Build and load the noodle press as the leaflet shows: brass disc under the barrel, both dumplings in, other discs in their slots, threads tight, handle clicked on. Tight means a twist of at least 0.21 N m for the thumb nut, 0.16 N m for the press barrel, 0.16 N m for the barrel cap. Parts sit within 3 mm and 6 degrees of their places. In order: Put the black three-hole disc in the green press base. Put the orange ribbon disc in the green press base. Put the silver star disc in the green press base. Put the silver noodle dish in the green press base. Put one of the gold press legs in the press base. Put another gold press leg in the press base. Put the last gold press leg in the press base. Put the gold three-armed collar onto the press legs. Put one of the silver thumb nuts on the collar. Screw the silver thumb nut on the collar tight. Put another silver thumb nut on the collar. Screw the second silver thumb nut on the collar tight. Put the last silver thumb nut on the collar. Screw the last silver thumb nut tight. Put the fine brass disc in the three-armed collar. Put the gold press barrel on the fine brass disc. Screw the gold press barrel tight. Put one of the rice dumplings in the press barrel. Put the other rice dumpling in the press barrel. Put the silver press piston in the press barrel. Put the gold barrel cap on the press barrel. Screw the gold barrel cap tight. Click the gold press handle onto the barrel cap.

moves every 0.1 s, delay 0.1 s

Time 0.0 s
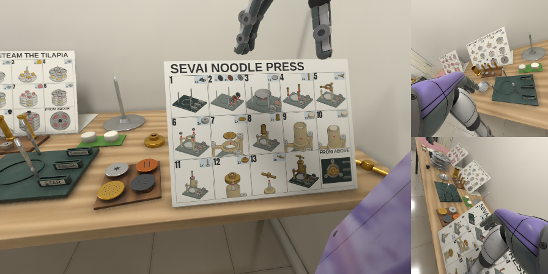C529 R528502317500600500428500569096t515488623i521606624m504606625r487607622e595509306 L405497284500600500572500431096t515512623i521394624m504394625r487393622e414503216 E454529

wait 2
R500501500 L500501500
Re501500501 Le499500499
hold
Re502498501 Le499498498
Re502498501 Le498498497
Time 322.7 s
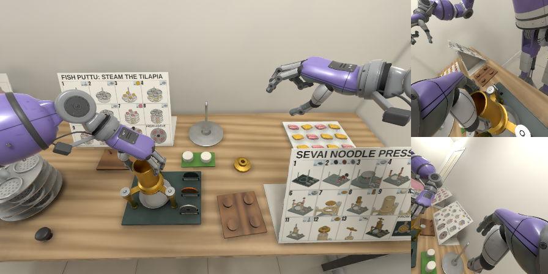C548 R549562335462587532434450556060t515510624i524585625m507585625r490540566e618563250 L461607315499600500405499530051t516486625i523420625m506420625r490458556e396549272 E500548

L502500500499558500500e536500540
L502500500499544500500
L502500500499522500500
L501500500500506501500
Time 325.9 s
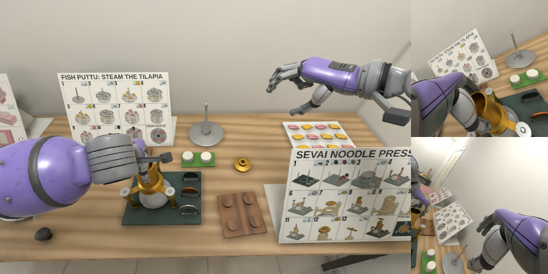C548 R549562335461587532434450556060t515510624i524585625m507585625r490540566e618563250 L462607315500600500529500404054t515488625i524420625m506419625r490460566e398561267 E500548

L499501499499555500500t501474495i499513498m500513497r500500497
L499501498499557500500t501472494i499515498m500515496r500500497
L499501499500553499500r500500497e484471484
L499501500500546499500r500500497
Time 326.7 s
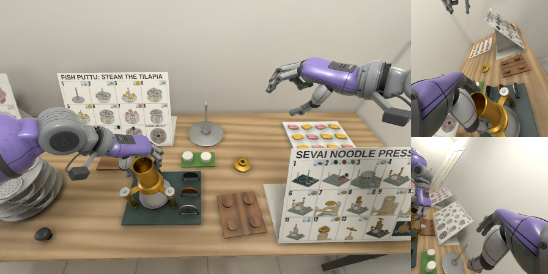C548 R549563335461587532434450556060t515510624i524585625m507585625r490540566e618563250 L461607315499600500412499453050t516487624i524422625m506421625r490459558e385543257 E500548

L499501501499549500500
L500500501499554500500
L500500501499558500500
L500500501499559500500e533505541
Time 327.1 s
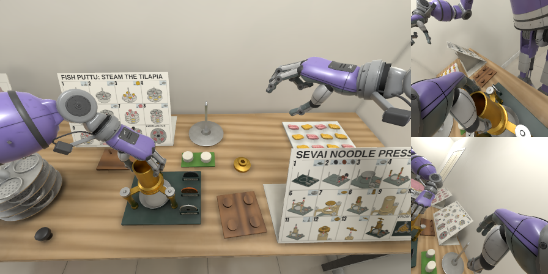C548 R549562335461587532434450556060t515510624i524585625m507585625r490540566e618563250 L461607315499600500402499521050t516487624i524422625m506421625r490458556e391546267 E500548

L501500501500559500500
L501500501500552500500
L501500501499531500500t499472495m500514497r500499499
L501500501499511500500
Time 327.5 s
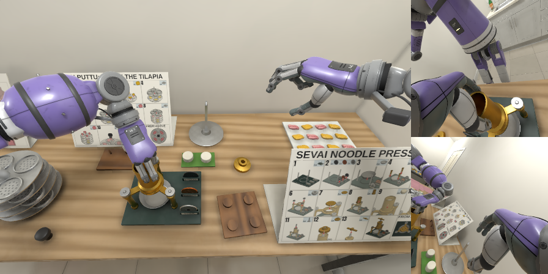C548 R549562335462587532434450556060t515510624i524585625m507585625r490540566e618563250 L461607315500600500444500583050t517487624i524422625m506421625r490458556e404548282 E500548

L501500501500502500500
hold
Lt499482497i499510499m500509498
Lt500496500i500502500m500502500
L502500501500499500500t500501500i500499500m500499500
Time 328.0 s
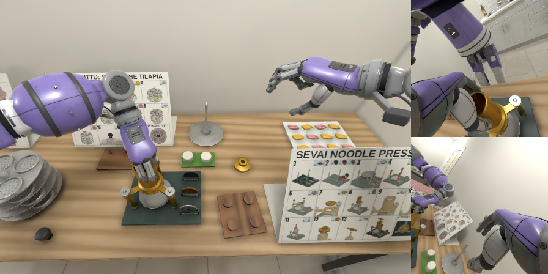C548 R549562335461587532434450556060t515510624i524585625m507585625r490540566e618563250 L461607315500600500447500585051t516487625i524422626m506421625r490457555e406548283 E500548

Lt500501500i500499500m500499500
L501500501500492500500t500501500i499498500m500498500
L500500500500472500500t500502500i499498500m500498500e481497484
L500500499501452500500t499506500i499494500m500494500r500501503
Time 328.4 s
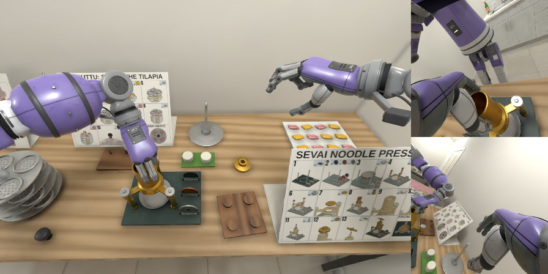C548 R549562335461587532434450556060t515510624i524585625m507585625r490540566e618563249 L462607315499600500433500574057t517490625i524418626m506418625r490457555e403547281 E500548

L499500499501444500500i500494500m500495500r500501505
L499500499500443499500t499502500i500496500r500501505
L500500500500444499500r500501506e472489463
L500500500500445499500r500501505
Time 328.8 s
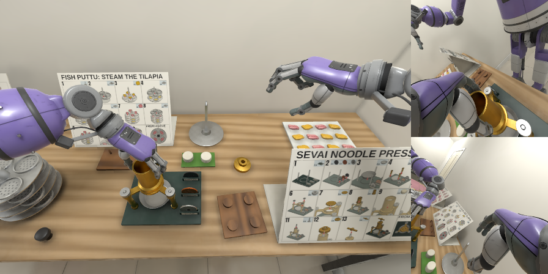C548 R549562335461586532434450556060t515510624i524585625m507585625r490540566e618563250 L461607315499600499401499513066t516494625i524413626m506413625r490458561e393546269 E500548

L500499500501451499500r500501504
L500500499501456499500
L500499499501459500500
L501500499500459500500
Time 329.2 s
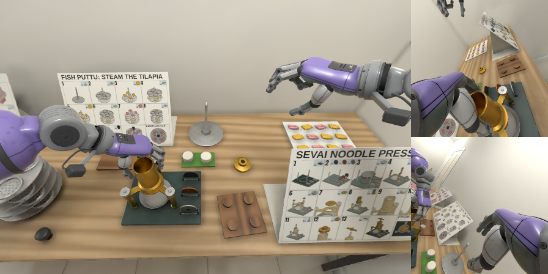C548 R549562335461587532434450556060t515510624i524585625m507585625r490540566e618563250 L461608315499600499415499447066t516494625i524413626m506413625r490459566e386543258 E500548

L501500500500459499500
L500500501501455500500
L500500501501449500500
L501499501501444500500
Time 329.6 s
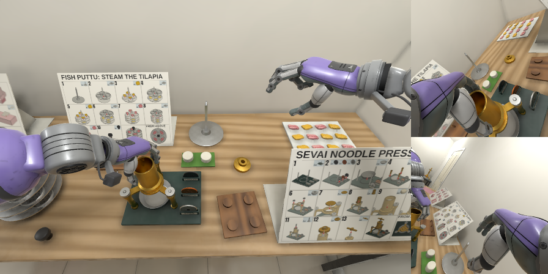C548 R549562335461587532434450556060t515510624i524585625m507585625r490540566e618563250 L461608315500600499472499404066t516494625i524413626m506413625r490459566e387549258 E500548

L501499501501442500500
L500500500501453501500t499496500i500504500m500505500
L500500500500475501500t499491500i500510500m500511500
Lt500489500i500511500m500512500
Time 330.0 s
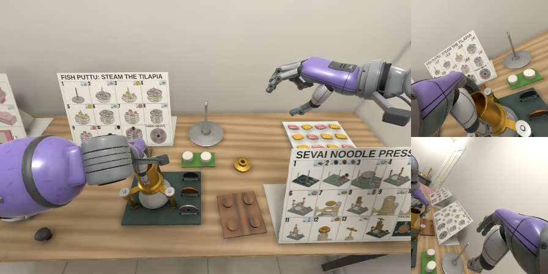C548 R549562335461587532434450556060t515510624i524585625m507585625r490540566e618563249 L461607315501600500532500405061t515492625i524416626m506416625r490459566e396559266 E500548

L499501500499500501500t500490500i500506500m500500499
L500501499499512501500t500497500i500501500m500503499
L500501499500533501500t501487498i499506499m499508498r500500498
L500501499500550500500t501477496i499512498m499514497r500500497e469468471
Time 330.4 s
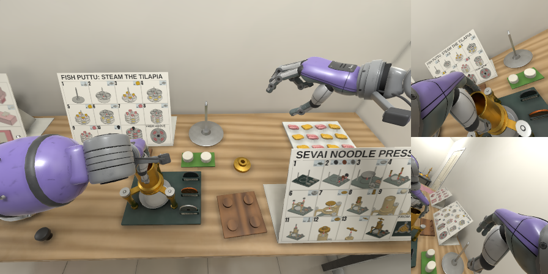C548 R549562335461587532434450556060t515510624i524585625m507585625r490540566e618563250 L461607315500600500524500403053t515488625i524420626m506419625r490459566e397559267 E500548

L499501499499557500500t501473495i499513498m500514497r500500497
L499500499499555499500t501472494i499515497m500516496r500500497
L499500499500549499500r500500497e488476489
L499500500500544499500r500500497
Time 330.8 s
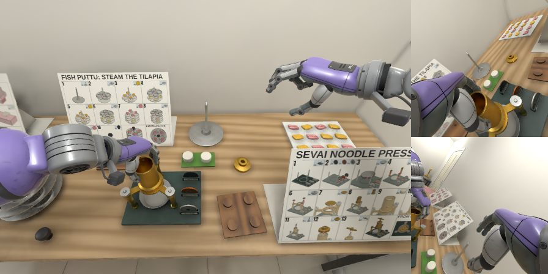C548 R549563335461587532434450556060t515510624i524585625m507585625r490540566e618563250 L461607315499600499442499418050t516486624i524422625m506421625r490459561e385545256 E500548

L499500500500541499500r500499497
L499500500500541499500
L499500501500540500500r500499498
L500500501499539500500
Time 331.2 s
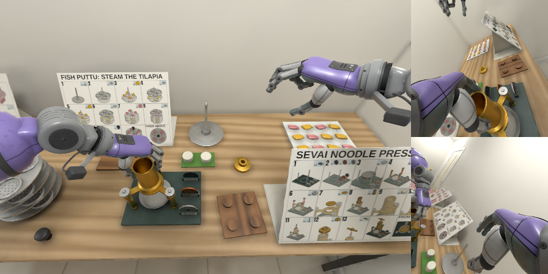C548 R549562335461587532434450556060t515510624i524585625m507585625r490540566e618563249 L461607315499600500410499457050t516486624i524422625m506421625r490458558e385542257 E500548

L500500501499537499500t500472494i498515498r500499498
L500500501499535499500
L500500500500536500500
L501500501500536500500e518503525
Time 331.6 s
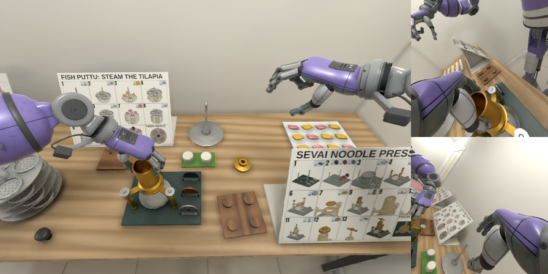C548 R549562335461587532434450556060t515510624i524585625m507585625r490540566e618563250 L461607315500600500401500515050t516487624i524422625m506421625r490457556e392545267 E500548

L501500501500535500500
L501500501500536500500
L501500501500535500500
L501500501499535500500t497472494m501514497r500499500
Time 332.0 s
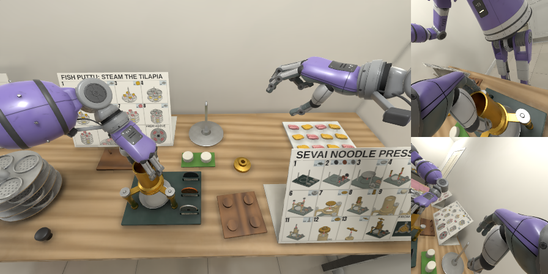C548 R549562335461587532434450556060t515510624i524585625m507585625r490540566e618563250 L461607315500600500417500555050t518487625i524422625m505422625r490457556e397546275 E500548

L500500500499536500500e524499524
L500500500500528501500t494472494
L500500500500499500500
Lt489472494
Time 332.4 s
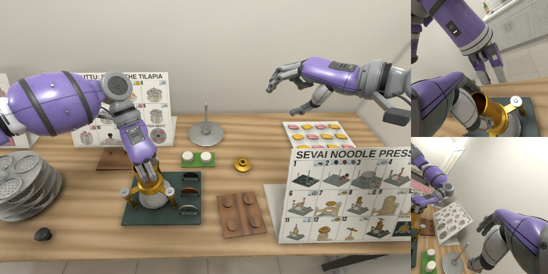C548 R549562335461587532434450556060t515510624i524585625m507585625r490540566e618563249 L461607315499600500445500583050t522486624i524422626m506422625r490456556e405546283 E500548

hold
hold
hold
L500500500500500500500
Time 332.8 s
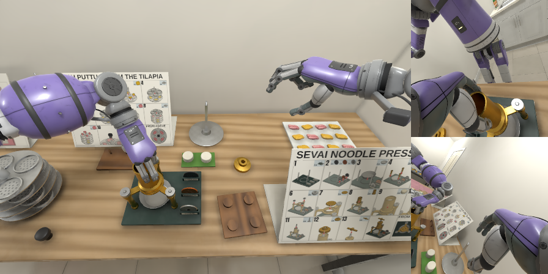C548 R549562335461587532434450556060t515510624i524585625m507585625r490540566e618563250 L461607315500600500436500577050t518486624i524422626m506421626r490456556e403546281 E500548

Lt492472494m500516496
L501500501
hold
hold
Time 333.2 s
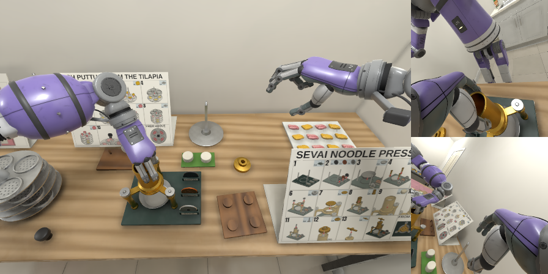C548 R549562335461587532434450556060t515510624i524585625m507585625r490540566e618563250 L461607315500600500436500576050t517487625i524422626m506421626r490456556e403546281 E500548

L500500500500500500500
hold
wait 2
L500500500500500500500
Lt493472494i499513498
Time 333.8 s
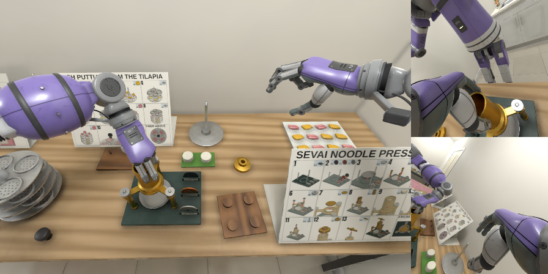C548 R549562335461587532434450556060t515510624i524585625m507585625r490540566e618563250 L461607315500600500435500576050t516487625i524423626m506421626r490456556e403546281 E500548

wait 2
Lt495480497i499509499m501511498
Lt498494500i500503500m500503500
Lt500501500i500499500m500499500
Lt500501500i500499500m500499500
Lt499501500i500498500m500498500
Lt499502500i500498500m500498500
Lt500503500i500497500m500497500
Li500497500m500498500r500501501
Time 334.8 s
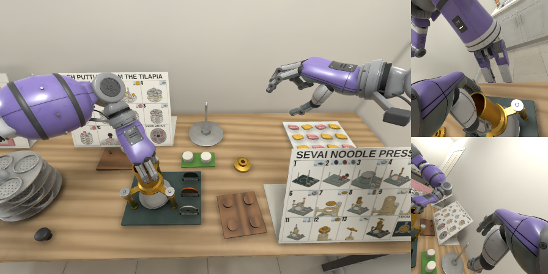C548 R549562335461587532434450556060t515510624i524585625m507585625r490540566e618563249 L461607315500600500435500576058t515491625i524419626m506417626r490456556e403546281 E500548

Lt500503500i500495500m500497500r500502505
Lt500505500i499493500m500494500r500503506
Lt500504500r500502506
Lm500497499r500501505
L500498500i500498499m500498499
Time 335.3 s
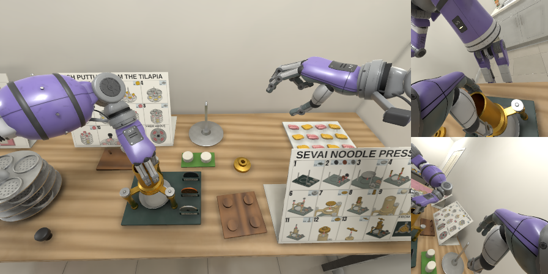C548 R549562335461587532434450556060t515510624i524585625m507585625r490540566e618563249 L461607315500600500435500576070t515496625i524411626m506411626r490460563e403546281 E500548

L502492501500502500500r500500502
L503483502i500499500
L502474501r500500501
L501468502500498500500t500501499i500501500m500501500
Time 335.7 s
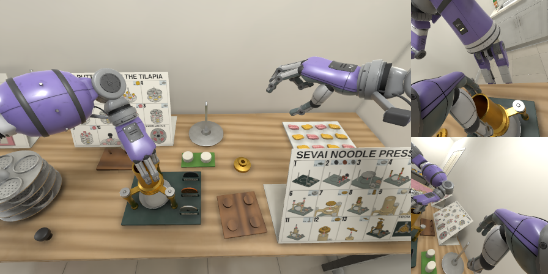C548 R549562335461587532434450556060t515510624i524585625m507585625r490540566e618563249 L461602315500600500436500577072t515496625i524410625m506409625r490460566e403544281 E500548

L506472506500492500500t500500499i500501500
L512480512500483500500
L518488517500476500500t500499500e500494502
L521490520500471499500i500501500m500501500e500494502
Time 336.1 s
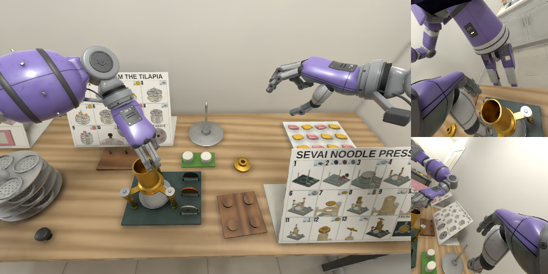C548 R549562335461587532434450556060t515510624i524585625m507585625r490540566e618563250 L465592318500600500424500566071t515496624i524410625m506410625r490460566e403541282 E500548

L522492521500470499500
L522494521500470500500t500498500
L523497521500469500500t500499500i500501500m500501500
L523501521501469500500t500498500
